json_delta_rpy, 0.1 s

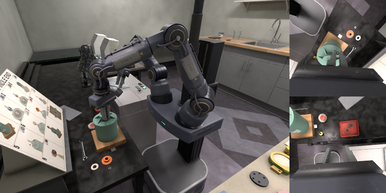R 335 -241 953, 38 0 -93, 0 -100 0, 48. L 504 51 950, 1 0 -100, 87 48 1, 9. Base. Camera 609 622 1366, -41 -77 -49, -88 48 0

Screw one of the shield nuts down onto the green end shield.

{"left": {"position": {"x": -0.9, "y": -1.1, "z": -0.3}, "grip": 0.00}}
